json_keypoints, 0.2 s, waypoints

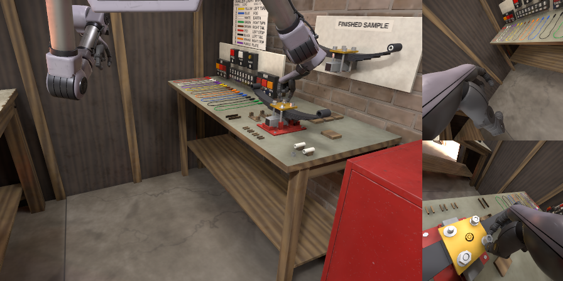R 493 -488 986, -1 0 -100, 62 78 0, 5, tips 14 32 124, 22 60 126, 5 44 68, -11 40 59, -27 38 55. L 441 299 1143, 0 0 -100, -100 1 0, 38, tips 15 -10 115, 24 -82 117, 5 -43 74, -11 -40 66, -27 -38 59. Base. Camera -770 -140 1353, 91 -1 -41, -1 -100 -1
{"right": {"points": [493.6, -488.6, 1106.2, 485.2, -498.1, 986.2, 500.5, -478.6, 986.1], "thumb": [14.3, 32.2, 124.4], "index": [21.6, 60.3, 125.6], "middle": [5.0, 43.8, 67.6], "ring": [-11.5, 40.4, 59.4], "little": [-27.1, 37.6, 54.6]}, "left": {"points": [441.2, 299.3, 1263.5, 412.4, 299.6, 1143.4, 470.3, 299.2, 1143.5], "thumb": [15.5, -10.0, 114.9], "index": [24.0, -82.4, 116.7], "middle": [5.0, -43.3, 73.9], "ring": [-11.3, -40.1, 65.9], "little": [-27.1, -37.9, 59.0]}, "base": [0.0, 0.0, 0.000]}

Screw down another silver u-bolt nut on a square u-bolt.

{"right": {"points": [492.7, -489.5, 1105.1, 482.3, -494.3, 985.3, 499.8, -484.6, 985.0], "thumb": [16.2, 38.5, 123.0], "index": [21.6, 55.3, 124.2], "middle": [5.0, 43.8, 65.3], "ring": [-11.5, 41.4, 58.3], "little": [-27.1, 38.6, 53.0]}, "left": {"points": [440.9, 299.5, 1263.4, 412.2, 299.7, 1143.4, 469.8, 299.3, 1143.4], "thumb": [15.5, -9.9, 114.9], "index": [23.7, -82.4, 116.7], "middle": [5.0, -43.1, 74.0], "ring": [-11.4, -40.0, 65.9], "little": [-27.4, -37.8, 58.8]}, "base": [-0.1, -0.2, 0.000]}
